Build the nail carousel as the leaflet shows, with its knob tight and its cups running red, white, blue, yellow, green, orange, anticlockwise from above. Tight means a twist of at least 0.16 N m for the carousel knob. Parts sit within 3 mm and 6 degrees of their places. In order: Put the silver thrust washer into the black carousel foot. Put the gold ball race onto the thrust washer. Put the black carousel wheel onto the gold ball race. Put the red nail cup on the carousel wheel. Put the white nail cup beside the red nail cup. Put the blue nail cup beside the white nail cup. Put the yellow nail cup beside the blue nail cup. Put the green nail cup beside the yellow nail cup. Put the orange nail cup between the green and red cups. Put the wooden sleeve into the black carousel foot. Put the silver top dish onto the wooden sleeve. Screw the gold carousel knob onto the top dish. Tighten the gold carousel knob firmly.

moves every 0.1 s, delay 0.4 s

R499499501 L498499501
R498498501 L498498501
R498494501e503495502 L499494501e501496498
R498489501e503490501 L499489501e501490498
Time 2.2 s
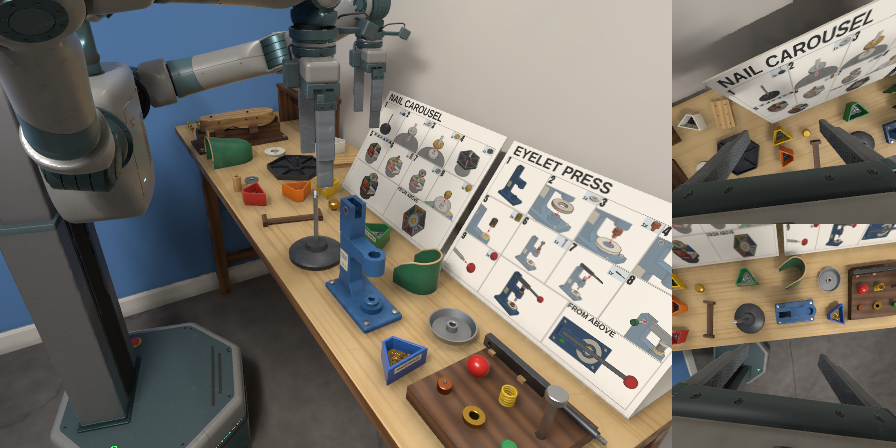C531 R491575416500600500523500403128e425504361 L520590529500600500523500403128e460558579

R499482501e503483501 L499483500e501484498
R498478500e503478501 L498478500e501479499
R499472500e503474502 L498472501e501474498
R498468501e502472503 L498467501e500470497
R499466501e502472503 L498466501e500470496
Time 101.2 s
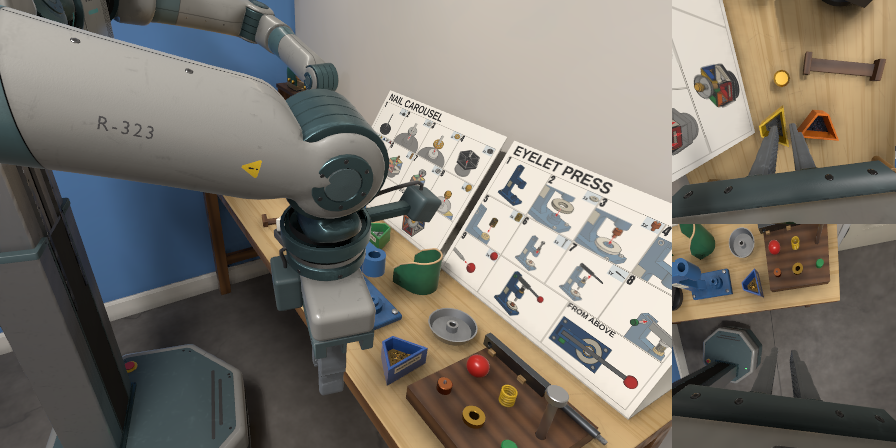C531 R497598331500599515523515404023e419507299 L491632529500600500410500456021e441540593

R513504529500494501500e525526509 Le501502499
R514502528499494500500
R516499529499493499500
R517496530498492499500e531515513
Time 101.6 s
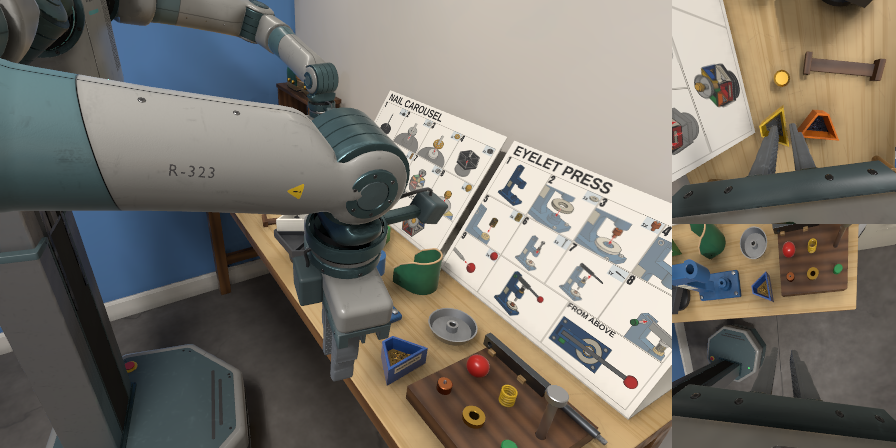C531 R500602340497598517528518406023e425517300 L491632529500600500410500456021e441540593

R516494527497493499500
R516492525497493499500e530507514
R515491523497494499500 Le502498499
R516490521496494498500
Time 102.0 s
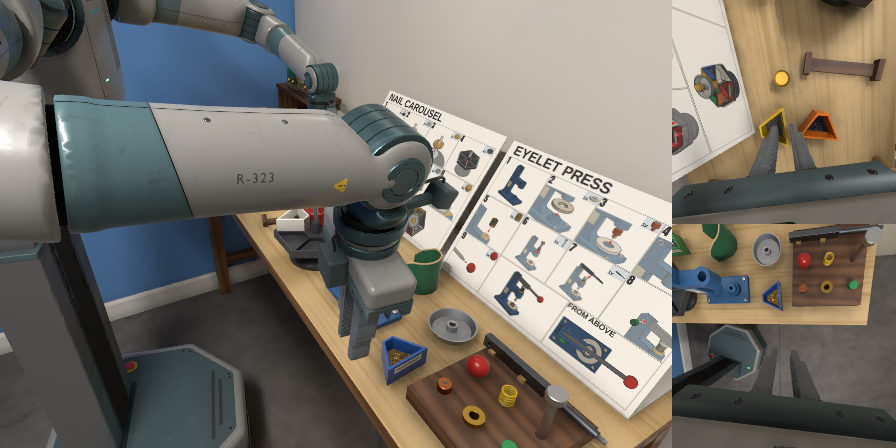C531 R505603348496598517534517408023e431522302 L491632529500600500410500456021e441540593

R515489519496494498500e526501514
R514489519496494498500
R513487517496495498500e523496513
R512487515496496498500
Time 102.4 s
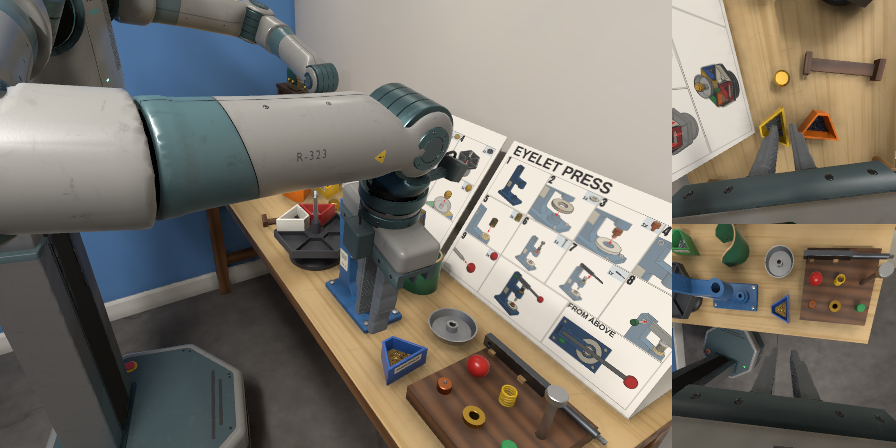C531 R511601357495599513542514410023e440525306 L491632529500600500410500456021e441540593

R511487513496496498500
R510488511496496498500e517495511
R509489510497497498500
R508489509497497498500
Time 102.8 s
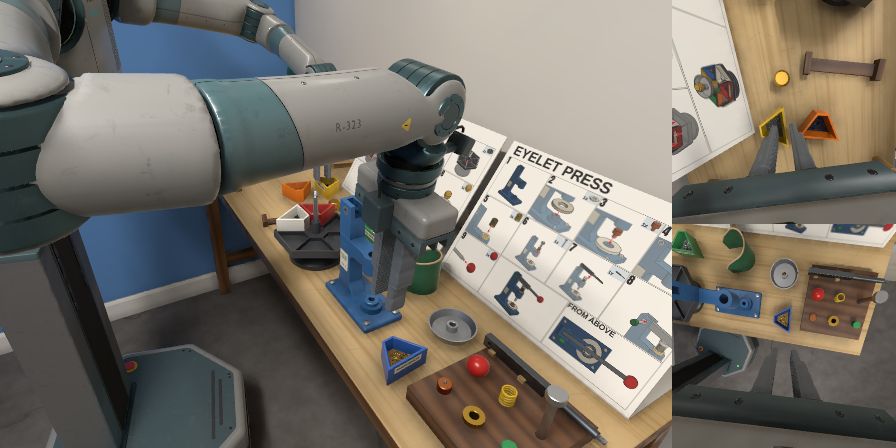C531 R516598363496600508548509413023e447525310 L491632529500600500410500456021e441540593

R506491508497498499500
R505492506497498499500e512496508
R504493505
R502494504499499499500
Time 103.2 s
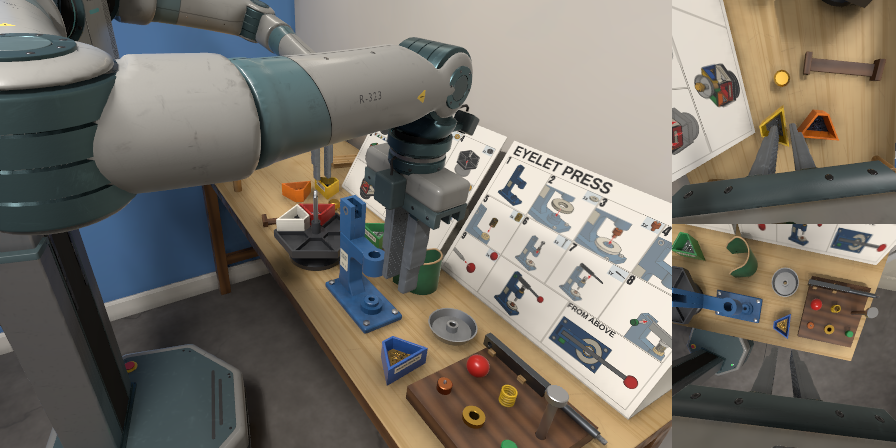C531 R521594367498600504552504415023e453523314 L491632529500600500410500456021e441539593

R501495503499499499500
hold
hold
R498500501
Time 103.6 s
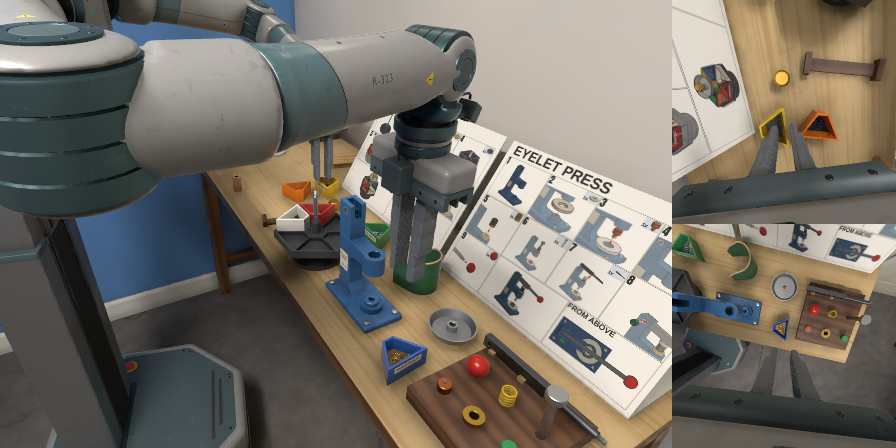C531 R523592369499600501554501416023e456522316 L491632529500600500410500456021e441540593

R499503501
R499509501
R501520502
R502531502
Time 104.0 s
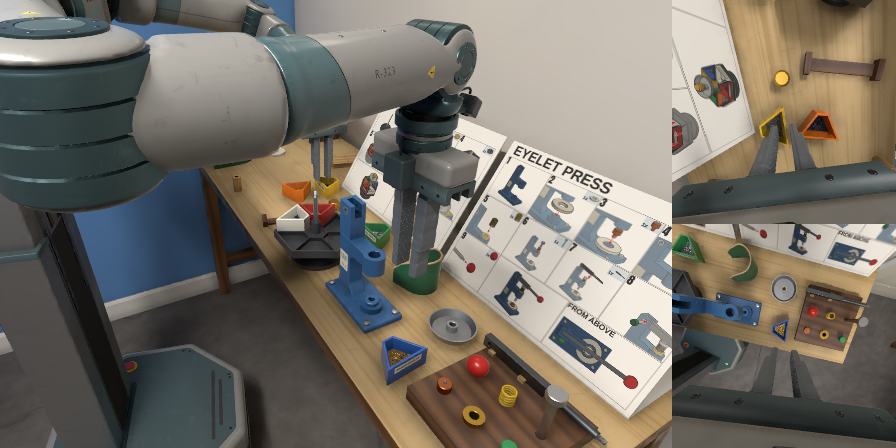C531 R524591369500600500555500416023e456522316 L491632529500600500410500456021e441540593

R505545503
R506555503e510517510
R506561504
R505561503
